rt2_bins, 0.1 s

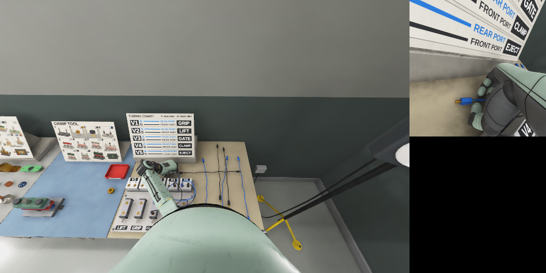R 565 237 3, 0 0 -100, 67 -75 0, 9, tips 23 36 128, 24 77 131, 8 52 89, -13 49 79. Base. Head 0 49. Camera 108 0 903, 66 0 -75, 0 -100 0

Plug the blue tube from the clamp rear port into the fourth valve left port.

0 128 127 126 128 128 128 236 128 128 128 128 128 128 128 128 128 128 128 128 128 128 128 128 128
